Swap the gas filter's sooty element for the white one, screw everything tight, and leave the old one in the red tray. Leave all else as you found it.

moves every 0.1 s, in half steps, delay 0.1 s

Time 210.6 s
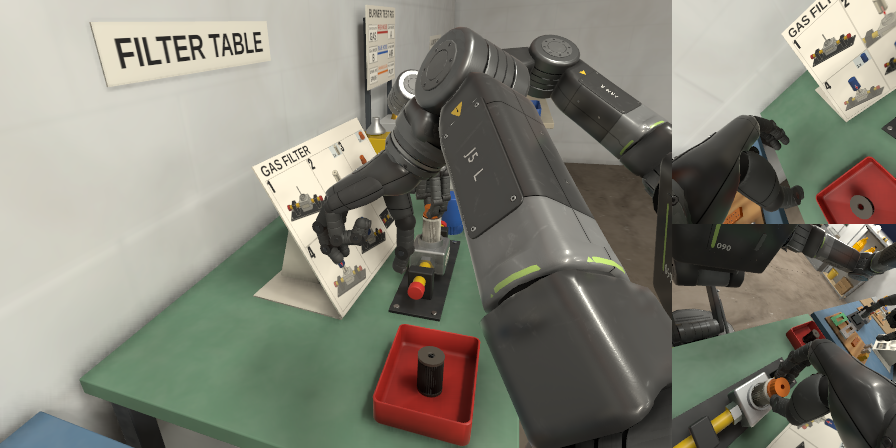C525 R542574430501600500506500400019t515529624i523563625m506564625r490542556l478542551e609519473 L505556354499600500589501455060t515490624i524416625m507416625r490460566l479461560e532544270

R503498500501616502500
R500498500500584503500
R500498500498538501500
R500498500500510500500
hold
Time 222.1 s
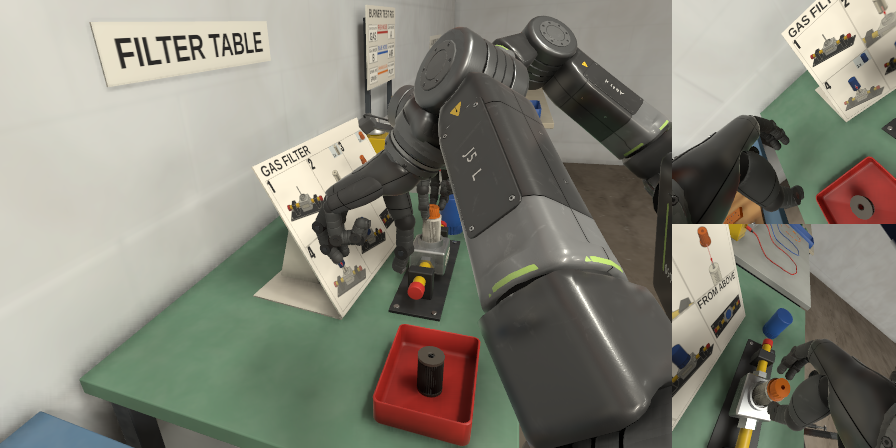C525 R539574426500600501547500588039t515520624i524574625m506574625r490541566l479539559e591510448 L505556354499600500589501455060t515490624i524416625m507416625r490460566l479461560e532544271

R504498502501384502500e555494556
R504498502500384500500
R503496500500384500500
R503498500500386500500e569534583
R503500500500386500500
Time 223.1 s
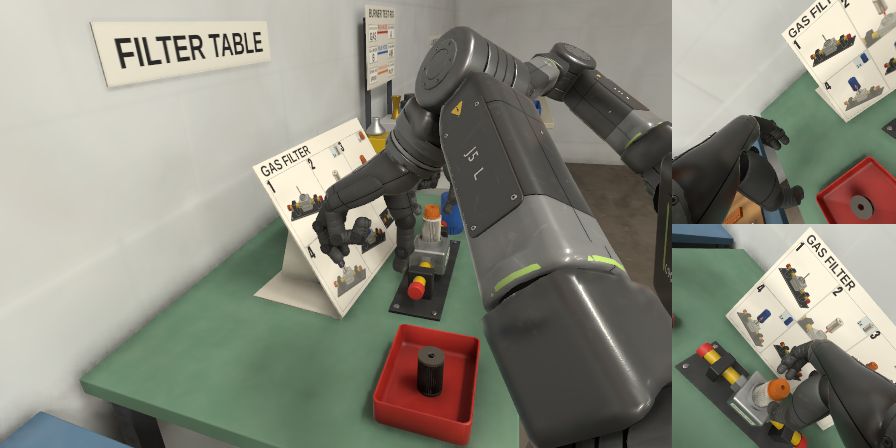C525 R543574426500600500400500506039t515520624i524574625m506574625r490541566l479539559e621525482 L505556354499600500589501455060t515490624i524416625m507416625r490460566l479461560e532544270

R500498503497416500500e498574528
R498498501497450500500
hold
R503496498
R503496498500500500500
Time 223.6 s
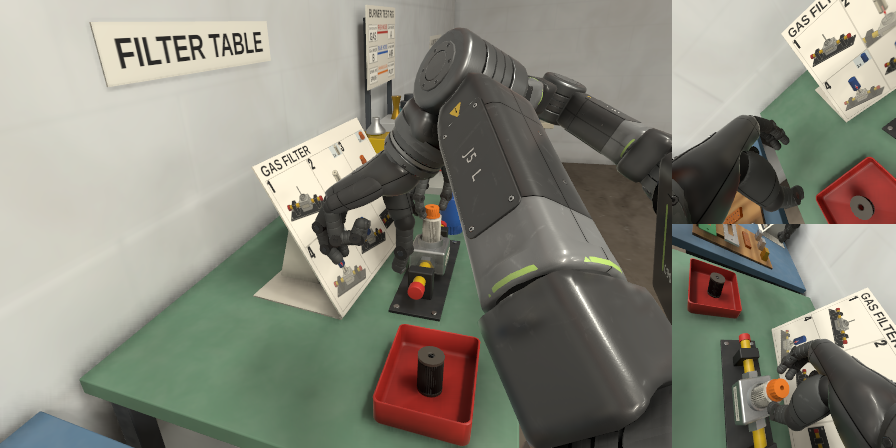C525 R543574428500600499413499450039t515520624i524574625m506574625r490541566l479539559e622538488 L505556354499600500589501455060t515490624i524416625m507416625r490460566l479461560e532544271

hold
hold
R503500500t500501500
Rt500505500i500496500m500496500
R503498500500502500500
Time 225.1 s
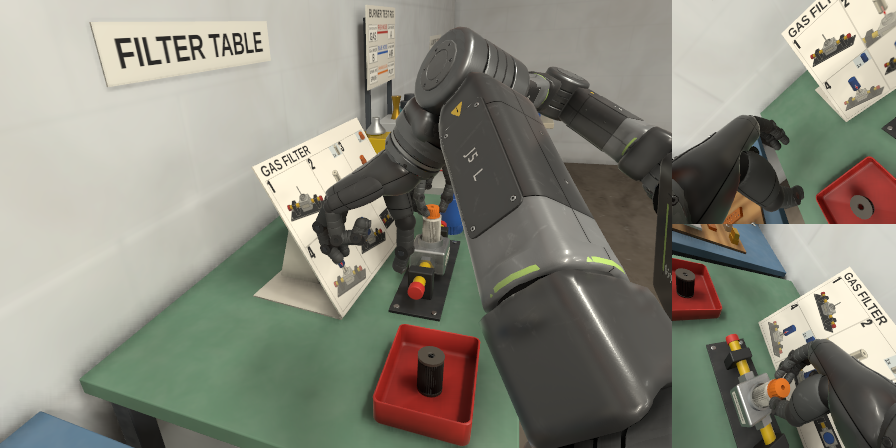C525 R543574427500600498401500486024t515526624i524563625m506566625r490541566l479539559e621532485 L505556354499600500589501455060t515490624i524416625m507416625r490460566l479461560e532544271

R500498500501612502500t501513497i499496499m500493498r500500497l500500498
R500498500501616502500t501518495i499493498m499490497e431432431
R501498502500618500500r500500497l501500497
R501498502500620500500i499493497r500500497
R503498500502618499500m500490496l501501498e433448406
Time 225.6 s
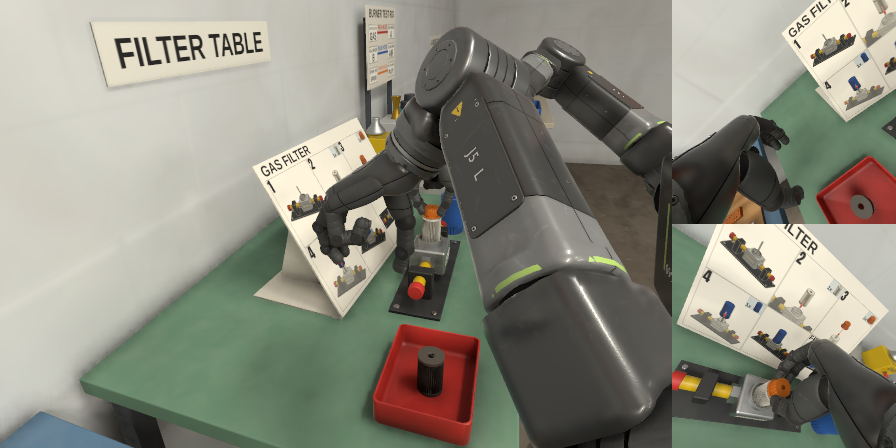C525 R542574425499600499426500567020t515529624i524563625m506565625r490541563l479539557e609519473 L505556354499600500589501455060t515490624i524416625m507416625r490460566l479461560e532544270

R503498500502618499500i499494498r500500497l500500498e449434391
R503498500500618500500e457446395
R503498500500618500500t502517495r500500497l500500498e455476417
R503498500500618500500
R503498500500616500500r500501497l500501498
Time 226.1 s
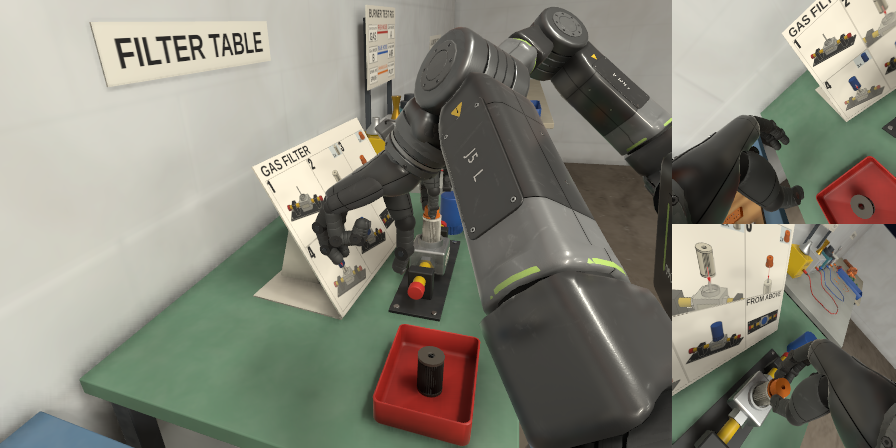C525 R539574426500600501521499598020t515529624i524563625m507565626r490541559l479540554e595508449 L505556353499600500589501455060t515490624i524416625m507416625r490460566l479461560e532544271

R504498502500618500500e463524475
R504498502500616500500
R503498500501616502500i498493498r499501499l500501499
R504498499500616503500
R504498499500616503500e503534549
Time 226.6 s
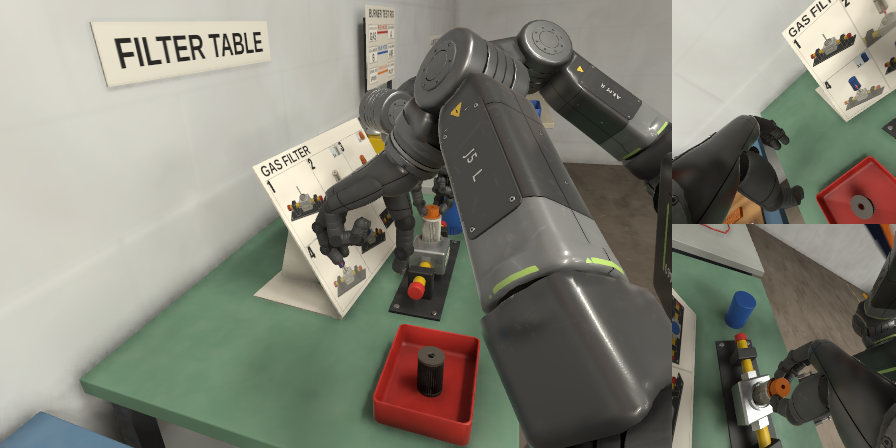C525 R538574428501600502595499532020t515530624i524563625m507565626r490542557l478541552e587513444 L505556354499600500589501455060t515490624i524416625m507416625r490460566l479461560e532544270

R504500499498618501500t501512497i499495499m499491497r500501499l500501499
R504500499498616501500t500511497m499492497
R503500498500616500500t500512497e545508566
R502500499500616500500t500513497m500492497e559520583
R502500499498616501500t500512497e573518585
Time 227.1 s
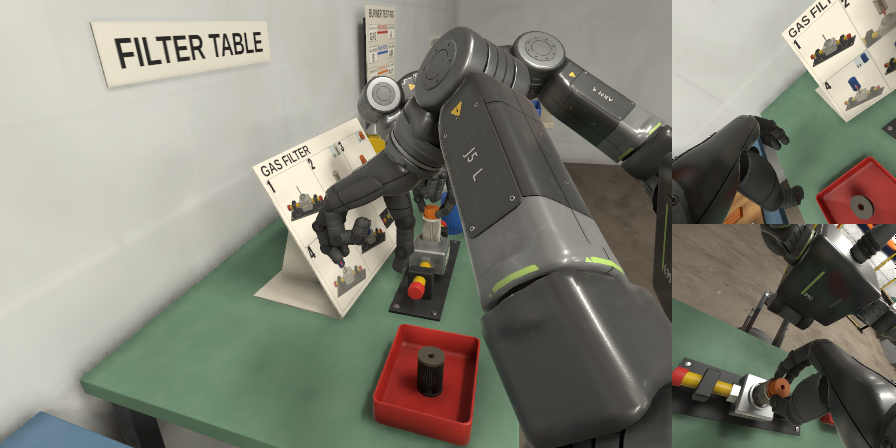C525 R540574430501600501577500436020t516529624i524563625m506564625r490543555l478542551e593517458 L505556354499600500589501455060t515490624i524416625m507416625r490460566l479461560e532544270

R503500500498618501500m500493497e587510578
R503500500500618500500i499496499e593496561
R503500500500618500500e594494549
R501500502501616502500t500514496i499495498m500492497e590490536
R500500500500614503500t500512497i499496499
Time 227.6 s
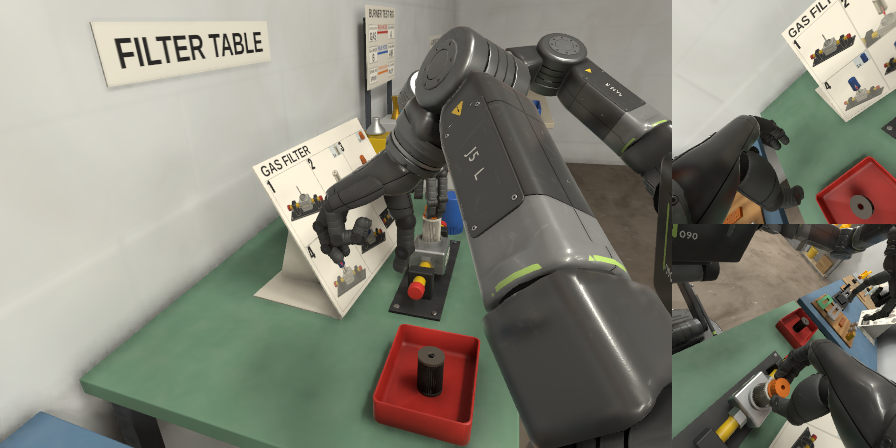C525 R542574430502600500486500401020t515529624i524563625m506565625r490543555l478542551e614518475 L505556354499600500589501455060t515490624i524416625m507416625r490460566l479461560e532544270

R500498500500584503500t501514496i499495499
R500498500498542501500t501516495i499494498m500491496
Rm499490496
Rt501511497i499496499m499492497
Rt502513496
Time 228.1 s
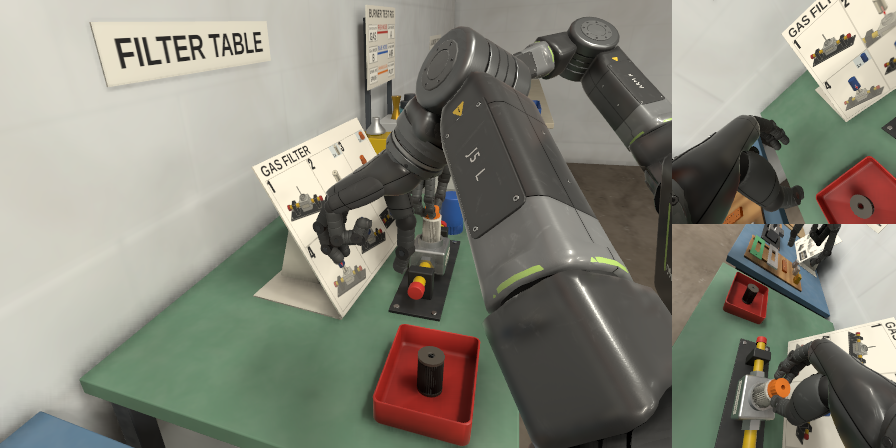C525 R543574429500600498433499426020t515529624i524562625m507565625r490543555l478542551e626512475 L505556354499600500589501455060t515490624i524416625m507416625r490460566l479461560e532544271

Rt501510497i499497499m500494498
Rt500503499i500499499m500498499e499508506
R502498499503496500500t499499500i500500499m500501500
R502498499503492500500t499499500i500501500m500502500e494518512
R502498499500484500500t499498500i500502500m500503500
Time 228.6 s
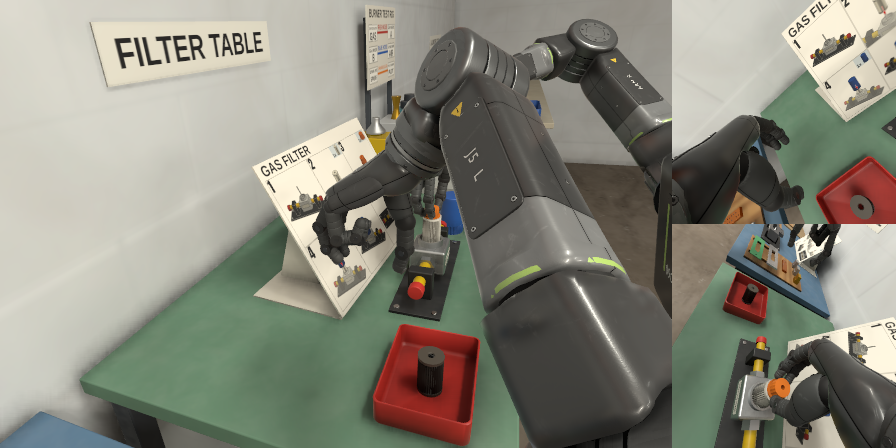C525 R543574429500600499433499426022t515528624i524564625m506565625r490543555l478542551e626513476 L505556354499600500589501455060t515490624i524416625m507416625r490460566l479461560e532545271

R501498502500466500500t499498500i500503500m500503500
R501498502500442500500t500494500i500507500m500506500r500499502l500499501
R501498502500416500500t500494500i500508500m500507500r500499504l500499503
R501498502500396500500i500506501r500498507l500499504
R502500499499386498500l501498506
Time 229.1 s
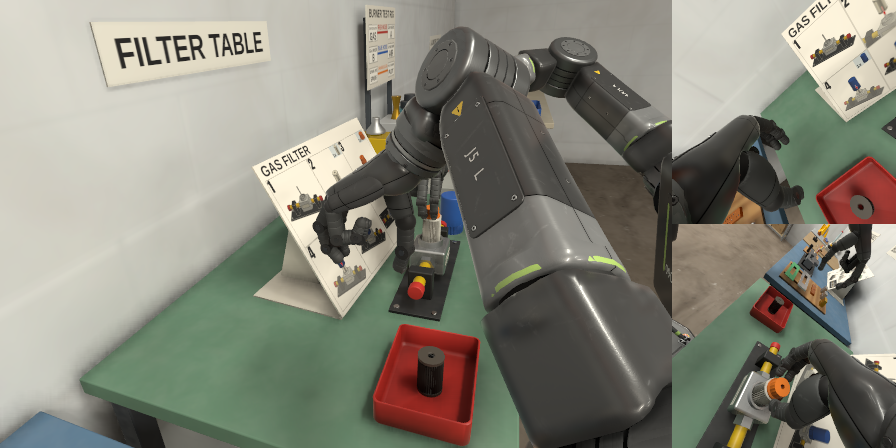C525 R542574430501600500467500406034t515522624i524570625m506571625r490542557l478541552e618522479 L505556354499600500589501455060t515490624i524416625m507416625r490460566l479461560e532544271

R502500496499384498500e400528456
R502498496500384500500r500500502l501499502e404512441
R502496496500384500500r500500502l500500502
R503496498502384499500r500500502
R504498499502384499500r500500502e437492429
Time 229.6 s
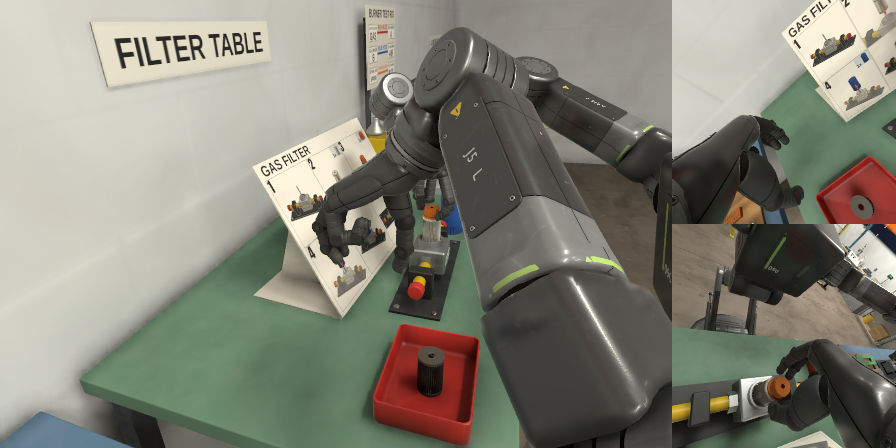C525 R540574430500600499562499421039t515520624i524573626m506574625r490540564l478539558e595529469 L505556354499600500589501455060t515490624i524416625m507416625r490460566l479461560e532544270

R504498499503388500500r500500502l501500501e458448414
R504496499503390500500e477420403
R504496499503390500500e492426413
R503498500503386500500e497452441
R501500502503384500500
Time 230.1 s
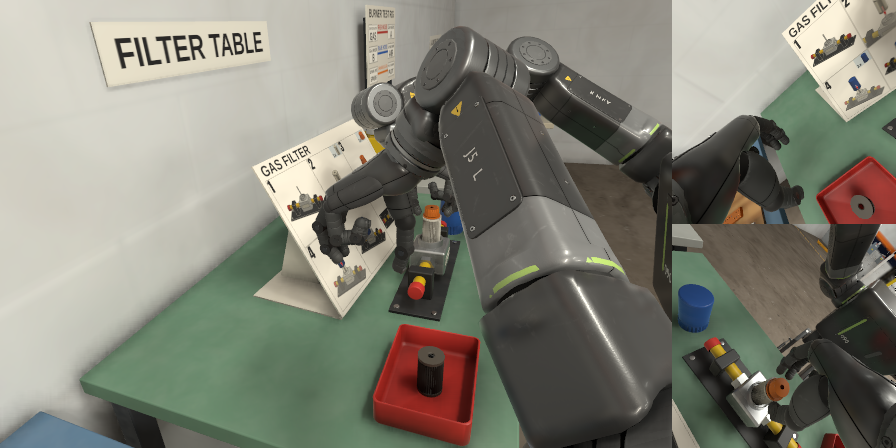C525 R539574428500600500600500508039t515520624i524573626m506574625r490540566l479539559e586517449 L505556353499600500589501455060t515490624i524416625m507416625r490460566l479461560e532544270

R501498502500384500500
R504498502500386500500e525476507
R503496500501386502500
R503494500501384502500e553456512
R503496500500384500500e561460523
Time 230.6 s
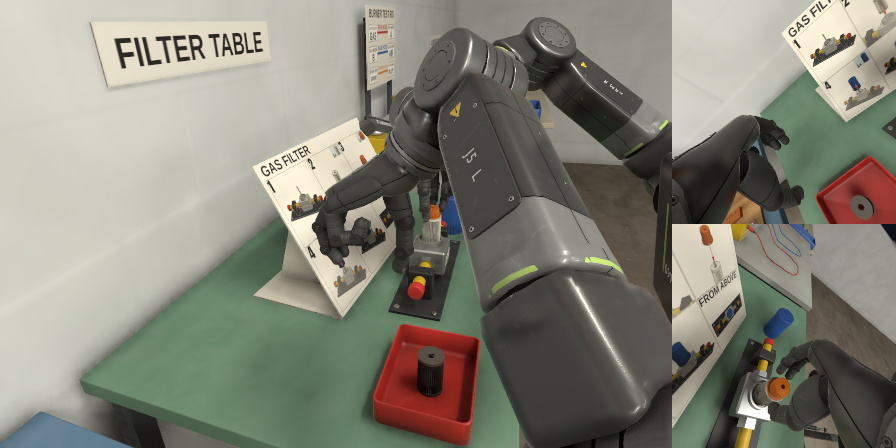C525 R539574426500600501546499589039t515520624i524573626m506574625r490540566l479539559e591511448 L505556354499600500589501455060t515490624i524416625m507416625r490460566l479461560e532544271

R504498502500386500500
R503500500500384500500
R501498502500386500500
R503498500500384500500
R503498500498384501500
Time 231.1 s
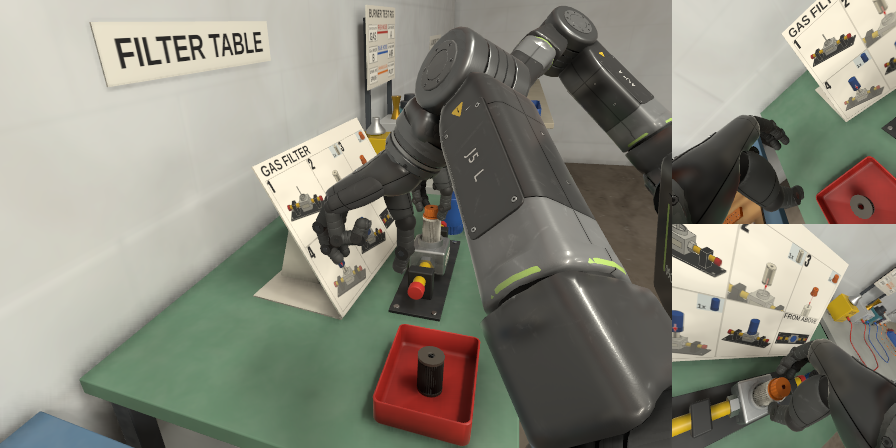C525 R541574425499600500449499586039t515520624i524573626m506574625r490540566l479539559e607508461 L505556354499600500589501455060t515490624i524416625m507416625r490460566l479461560e532544271

R503498500498386501500e570564588
R503498500498388501500
R503498500500392500500
R502500503500398500500e535564546
R501498502497402500500e515572538
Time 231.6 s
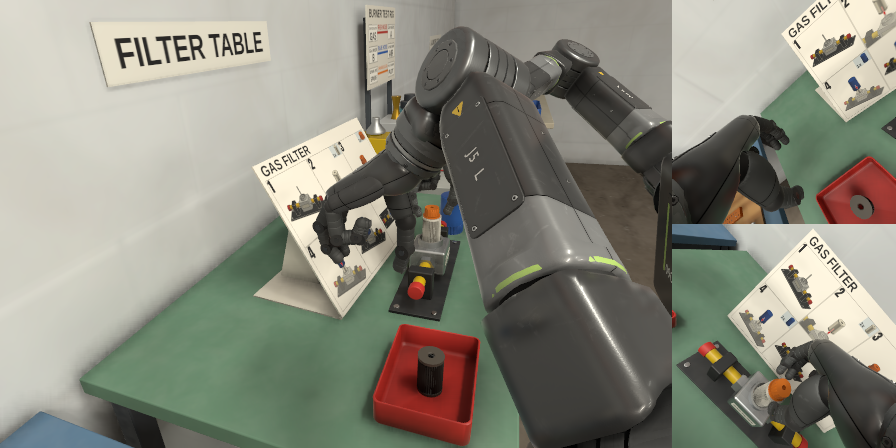C525 R543574426500600500400500504039t515520624i524573626m506574625r490540566l479539559e622524482 L505556354499600500589501455060t515490624i524416625m507416625r490460566l479461560e532544270

R501498502497416500500e498576531
R501500502497452500500
R501500502497484500500
hold
R503498498500500500500
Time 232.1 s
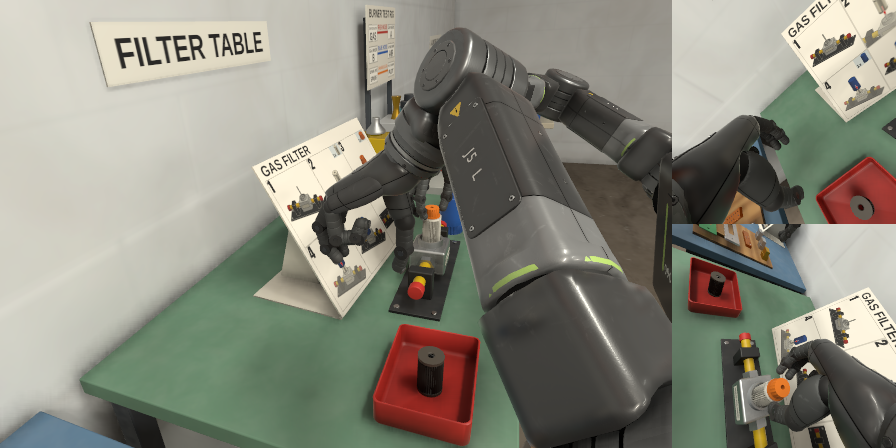C525 R543574428500600499413499450039t515520624i524573626m506574625r490540566l479539559e623536488 L505556354499600500589501455060t515490624i524416625m507416625r490460566l479461560e532544271

Rt500501500i500497500m500498500
Rt500504500i500494500m500495500
Ri500494500
R503498500500502500500t500504500i500494500m500495500
Rt500504500i500494500m500495500
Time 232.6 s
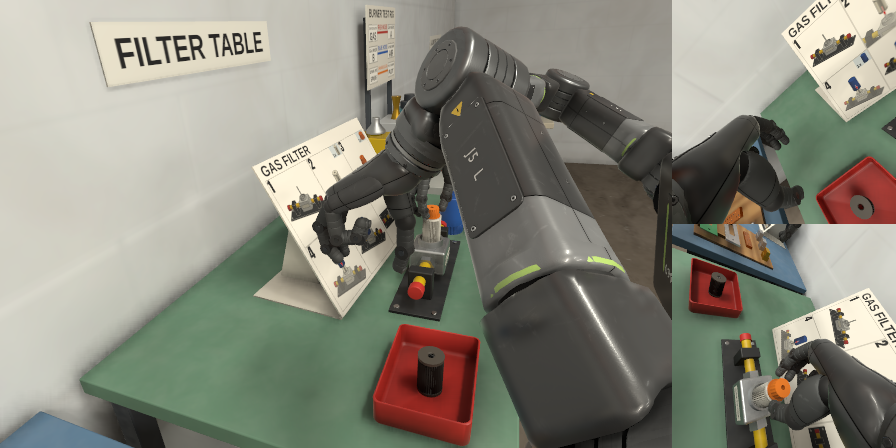C525 R543574428500600499413499450032t515523624i524568626m506570625r490540566l479539559e623536487 L505556354499600500589501455060t515490624i524416625m507416625r490460566l479461560e532544270

R503498500500504500500i500494500m500495500
R503498500500504500500t500504500i500494500m500495500
R501498502500506500500t500504500i499499499m500495500
R501498502500508500500t500504500m501500500
R503498500500520500500i499494499m500498499
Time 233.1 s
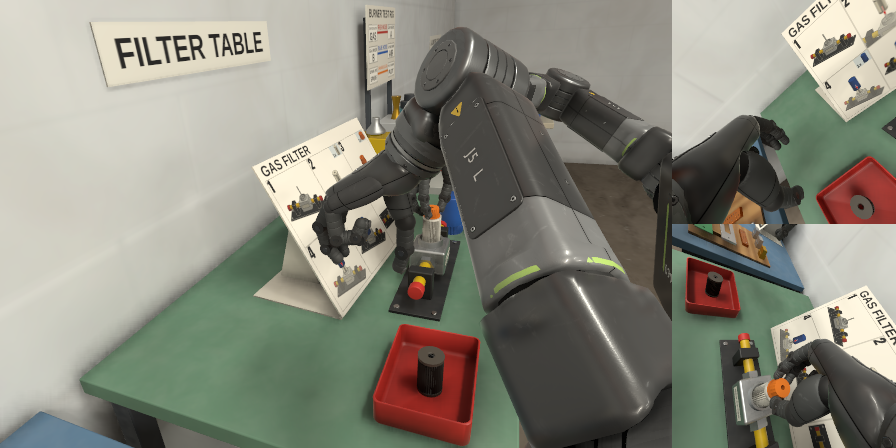C525 R543574428500600499412499453022t515527624i524563626m506564626r490540566l479539559e623536487 L505556354499600500589501455060t515490624i524416625m507416625r490460566l479461560e532544270

R503498500500534500500t501510497i499490498m500495497r500500497l500500498
R503498500500558500500t502515495i498487497m499491496
R503498500500582500500t502516495r500500497l501500497
R503498500500600500500r500500497e468440462
R503498500502604499500t503515496r500500497l501500498
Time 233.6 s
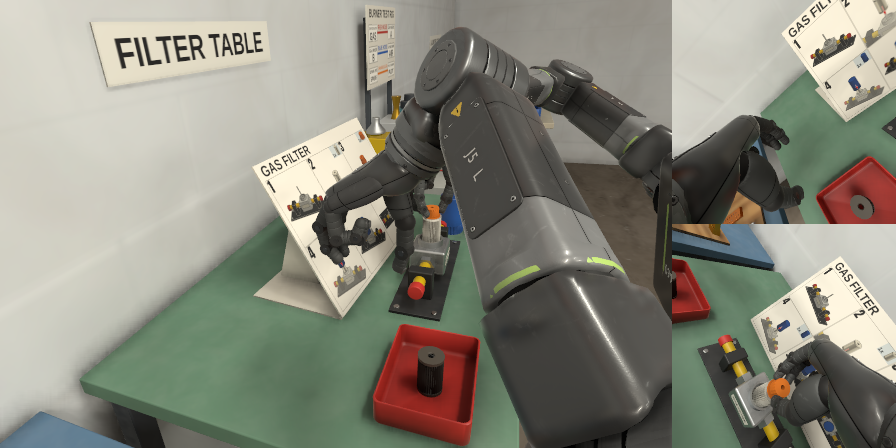C525 R543574427500600499400500491019t514529624i524562626m506564625r490540563l479540557e622531485 L505556354499600500589501455060t515490624i524416625m507416625r490460566l479461560e532544270

R503498500502608499500r500500497l500500498
R503498500500608500500r500500497l500500498e432442428
R503498500500608500500
R503498500500608500500r500501497l500501498
R503498500502608499500e436464418
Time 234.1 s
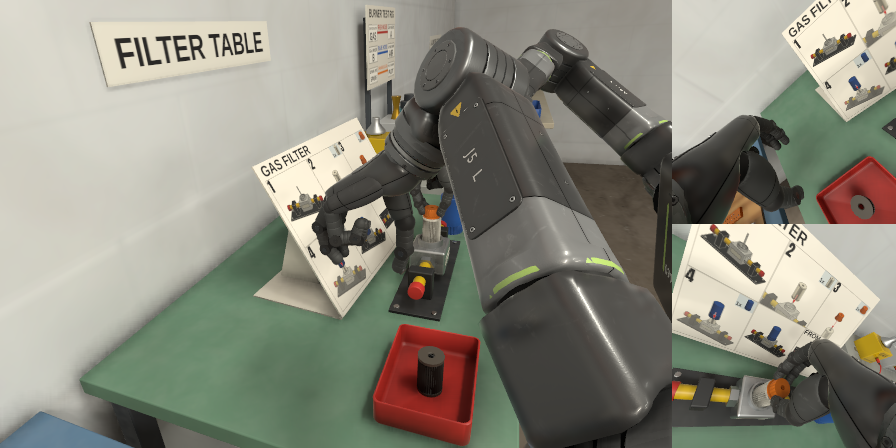C525 R542574426499600499433500575019t515529624i524562626m506563625r490540559l479540554e608516470 L505556354499600500589501455060t515490624i524416625m507416625r490460566l479461560e532544271

R503498500502606499500e449460411
R504498499500606500500m500494498r499501498l500501498e458460410
R503498500500606500500e461476422
R503498500500608500500
R503498500500606500500r500502499
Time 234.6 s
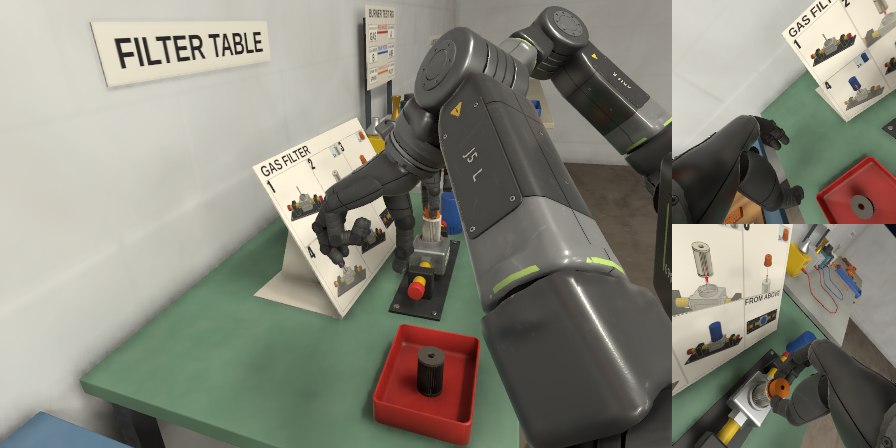C525 R540574426499600501521499598019t514528624i524562626m506563625r490542556l478541551e596507449 L505556354499600500589501455060t515490624i524416625m507416625r490460566l479461560e532544270

R503498500500606500500
R504498499500604500500
R504498499500576500500
R504496499498536501500
hold
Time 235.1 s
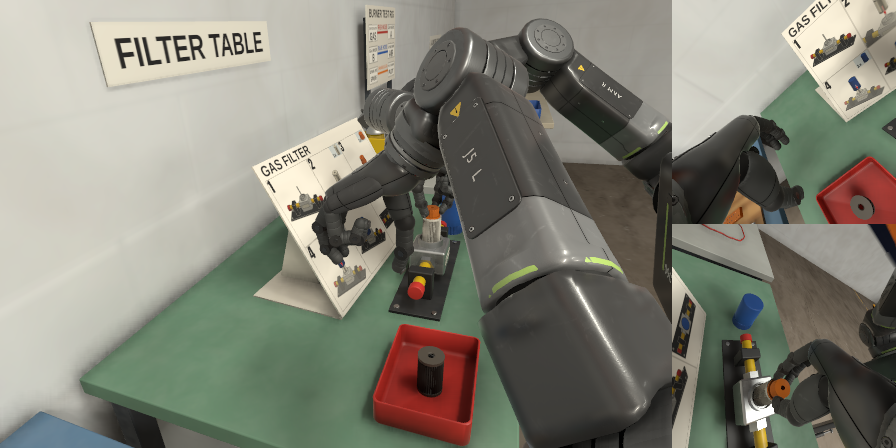C525 R538574428501600502588499547019t512529624i524561626m506563625r490543555l478541551e588512444 L505556354499600500589501455060t515490624i524416625m507416625r490460566l479461560e532544270

Rt507516495
R503498498
R503498498500498500500t505510497i499493498m500495498
Rt501502500i500498500m500499500
R503498498t500499500i500501500m500501500
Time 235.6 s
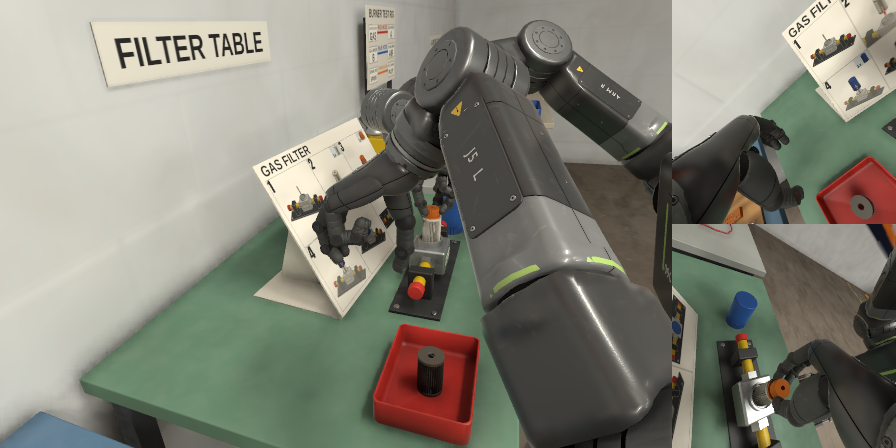C525 R539574428500600502590499543019t512528624i525561626m506564625r490543555l478541551e587512444 L505556354499600500589501455060t515490624i524416625m507416625r490460566l479461560e532544270

R503498498498496501500t500499500i499502500m500502500
R503492498t500498500i499502500m500502500
R504468499t500498500i499502500m500502500e507486490
R507450503500494500500t501494500i499508499m500506500r500499502l500499501e516470478
R512454516500480500500t502489500i500515498m500511500r500496503l501497503e523468488
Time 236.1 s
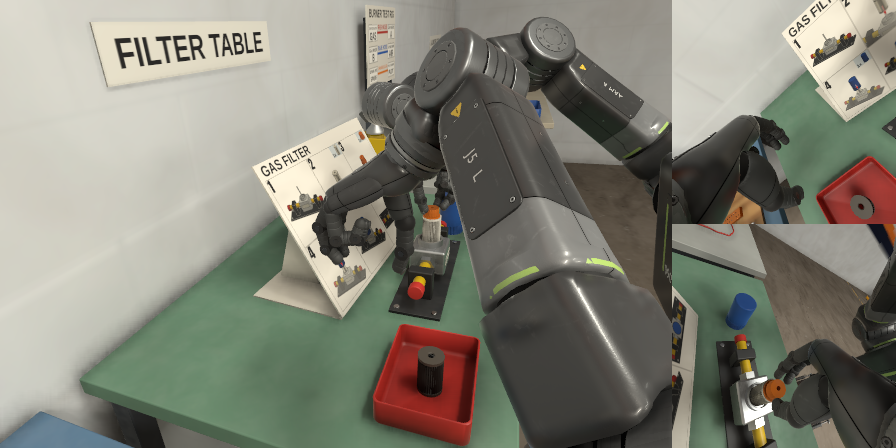C525 R539571427500600501589499545025t511526624i524565627m506567625r490543556l478541551e588511443 L505556354499600500589501455060t515490624i524416625m507416625r490460566l479461560e532544270

R517472530500466500500t503485500i500518499m500516500r500499505l501498505
R519490540500460500500t502483501i500517500m500518500r500499504
R518498539500458500500t501482500i500516500m500518500r500500507
R518502536500458500500t501488500r500499505l500501503
R519502533501458502500l500500504
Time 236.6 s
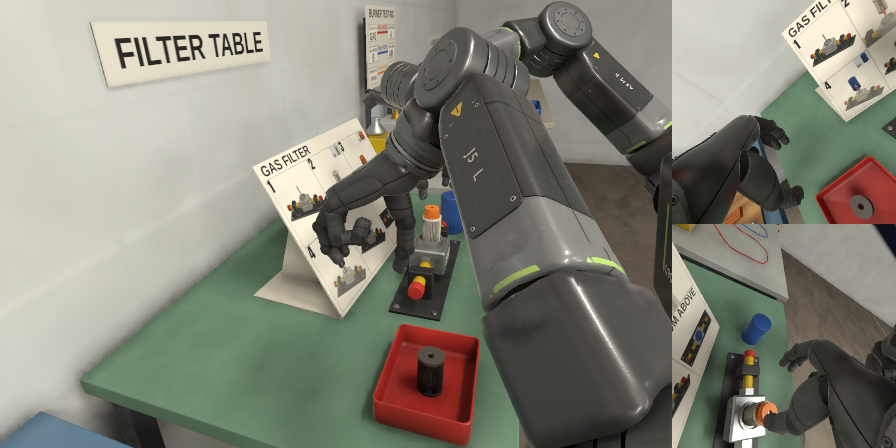C525 R543566435500600501569499572077t514501624i524592625m506593626r490540564l479539556e597506448 L505556354499600500589501455060t515490624i524416625m507416625r490460566l479461560e532544271

R520502535501458502500r500500502l500500502
R520504535500458500500r500500501l500500501e538494532
R518504536500458500500l500500501
R517502534500460500500
R518500536500460500500
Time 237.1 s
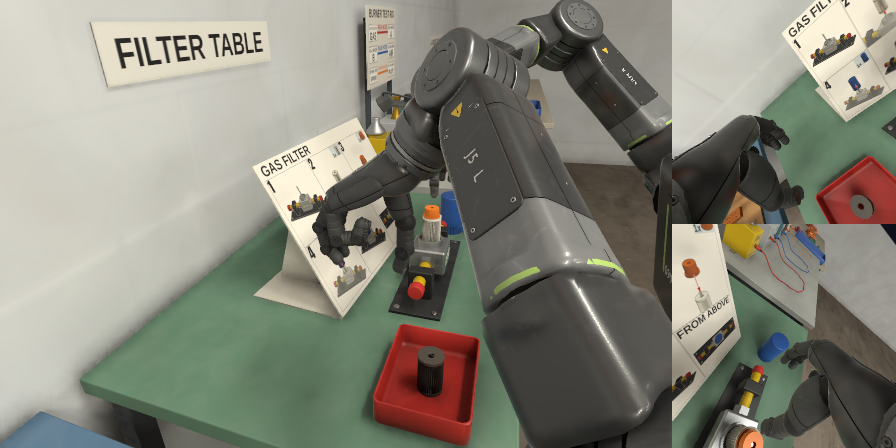C525 R547567442499600501542500591080t515499624i524594625m506594625r490540566l478539559e605504455 L505556354499600500589501455060t515490624i524416625m507416625r490460566l479461560e532545271

R520500535500460500500
R520502535500460500500
R520502535500460500500
R518502536501460502500e552510539
R517504534501458502500
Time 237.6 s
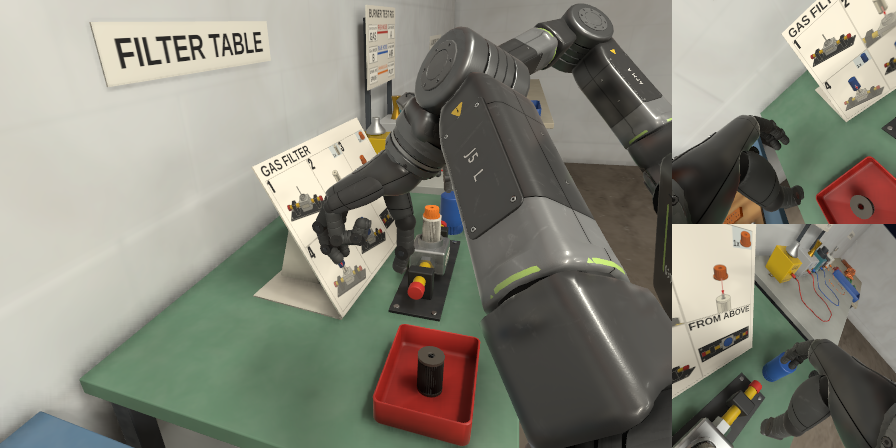C525 R552568450499600500507500600080t515499624i524594625m506594625r490540566l478539560e616507466 L505556354499600500589501455060t515490624i524416625m507416625r490460566l479461560e532545271

R517506534500458500500
R518510536500458500500e551544554
R518510539500460500500e552554556
R518510536500460500500e554556552
R519510533500460500500e554562548
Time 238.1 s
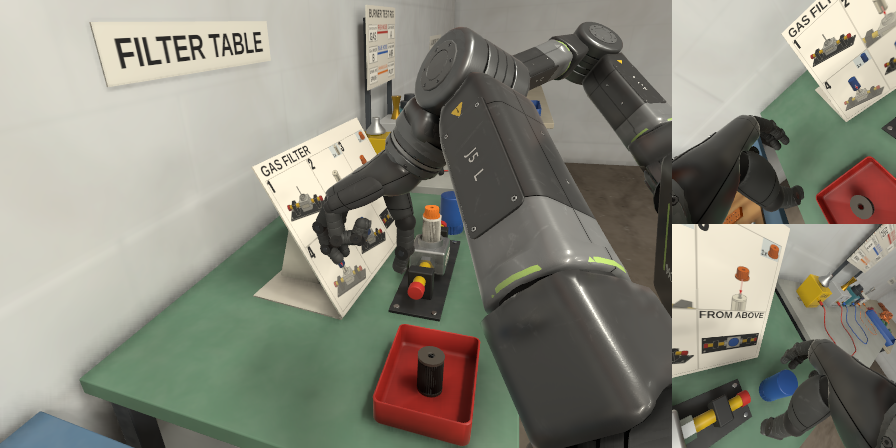C525 R557570460499600500471500596080t515499624i524594625m506594625r490540566l478539560e630515478 L505556354499600500589501455060t515490624i524416625m507416625r490460566l479461560e532544270

R519514533501460502500e556564544
R519518533500460500500
R519518533500458500500
R517518534500458500500e556570526
R517518534501460502500e558572523
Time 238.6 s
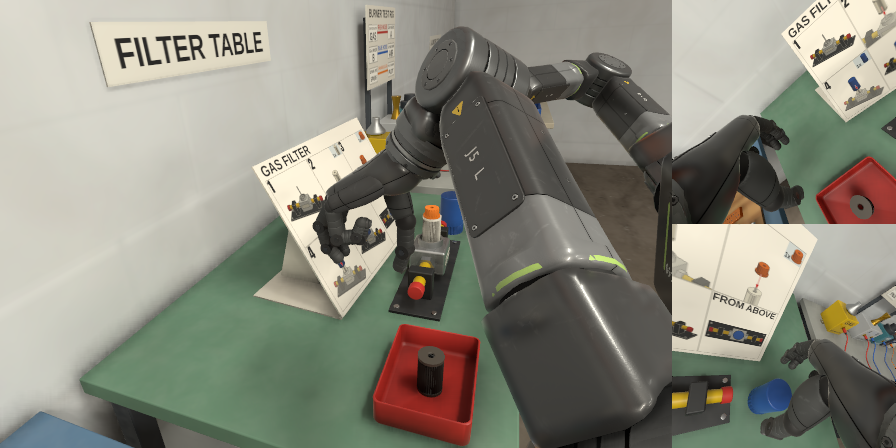C525 R562575468499600500438500579080t515499624i524594625m506594625r490540566l478539560e644530488 L505556354499600500589501455060t515490624i524416625m507416625r490460566l479461560e532544270

R518518532500462500500
R516514526500468500500
R509508513500482500500
hold
hold
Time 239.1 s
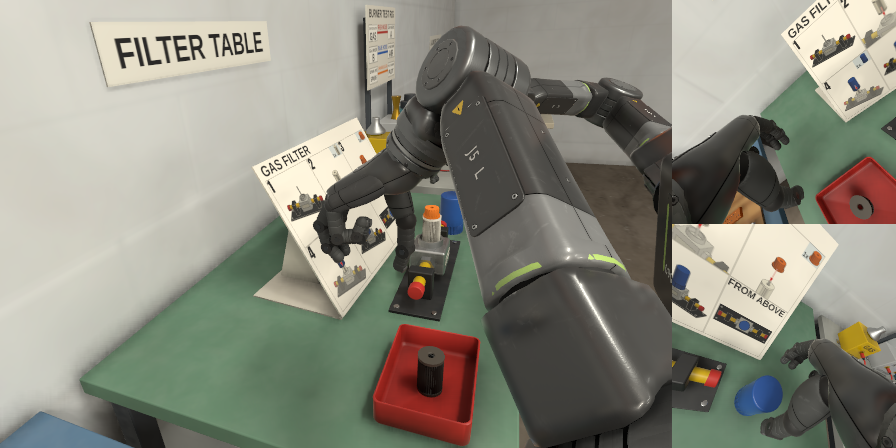C525 R565579475499600500420500561080t515499624i524594625m506594625r490540566l478539560e656543492 L505556354499600500589501455060t515490624i524416625m507416625r490460566l479461560e532545271

R500498497501500502500
hold
hold
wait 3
R500496497
R502496496499500498500
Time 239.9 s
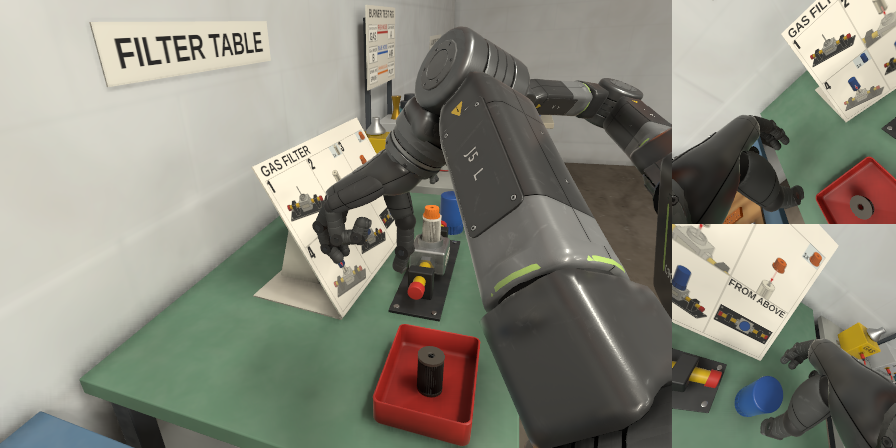C525 R565579475499600500420499561080t515499624i524594625m506594625r490540566l478539560e656544492 L505556354499600500589501455060t515490624i524416625m507416625r490460566l479461560e532545271

hold
hold
R503510498t500502500i500498500m500499500
R502524496t500506500i500494500m500495500
R505538497
